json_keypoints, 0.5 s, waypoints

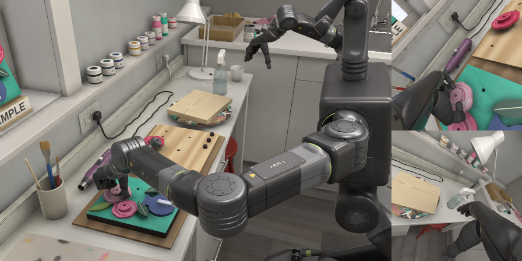R 390 -447 984, 0 1 -100, 88 -48 0, 96, tips 15 -12 123, 21 106 124, 4 106 125, -13 107 122, -28 104 102. L 629 293 804, -1 0 -100, -92 38 1, 19, tips 17 -23 107, 17 -69 109, 7 -44 63, -10 -42 56, -22 -41 52. Base. Camera 129 1005 1500, 30 -81 -50, -94 -34 1
{"right": {"points": [390.2, -447.3, 1104.4, 339.0, -418.9, 984.7, 440.9, -474.3, 984.2], "thumb": [15.0, -11.9, 123.1], "index": [21.1, 105.6, 124.2], "middle": [4.0, 106.2, 125.3], "ring": [-12.5, 106.7, 121.6], "little": [-28.1, 104.4, 102.2]}, "left": {"points": [629.9, 292.6, 923.8, 611.4, 300.3, 804.0, 647.0, 285.5, 803.7], "thumb": [17.0, -23.0, 106.9], "index": [17.1, -69.1, 108.5], "middle": [6.5, -44.0, 63.1], "ring": [-9.9, -41.7, 56.2], "little": [-22.2, -41.1, 51.6]}, "base": [0.0, 0.0, 0.000]}

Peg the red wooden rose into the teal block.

{"right": {"points": [389.8, -446.6, 1104.1, 338.5, -419.3, 984.2, 440.8, -473.8, 984.0]}, "left": {"points": [629.9, 292.6, 933.8, 605.9, 302.6, 814.0, 652.5, 283.2, 813.7], "thumb": [15.9, -14.6, 107.4], "index": [16.0, -79.0, 107.5], "middle": [6.5, -43.0, 70.6], "ring": [-10.0, -40.4, 61.5], "little": [-21.2, -39.3, 55.8]}, "base": [0.1, 0.3, 0.000]}
